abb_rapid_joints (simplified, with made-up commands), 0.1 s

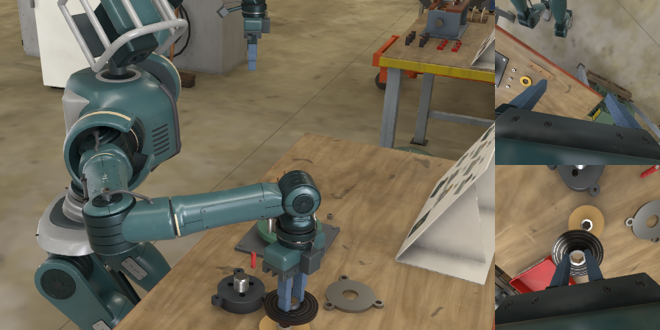R joints 111 78 -102 89 -85 99 -128, 424 -489 113, -1 1 -100, 66 76 0, 27. L joints -1 126 29 109 133 -99 33, 325 328 295, 0 0 -100, 0 100 0, 110. Torso joints 326. Base. Camera 371 -1418 822, -3 90 -44, 100 4 2
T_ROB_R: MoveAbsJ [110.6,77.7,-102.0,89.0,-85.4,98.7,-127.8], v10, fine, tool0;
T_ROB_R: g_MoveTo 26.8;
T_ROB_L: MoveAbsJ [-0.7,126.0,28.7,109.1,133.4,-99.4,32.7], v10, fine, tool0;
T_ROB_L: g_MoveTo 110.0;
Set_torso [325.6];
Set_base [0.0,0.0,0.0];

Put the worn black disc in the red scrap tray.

T_ROB_R: MoveAbsJ [109.0,78.9,-101.3,80.4,-87.7,97.8,-135.5], v400, fine, tool0;
T_ROB_R: g_MoveTo 0.0;
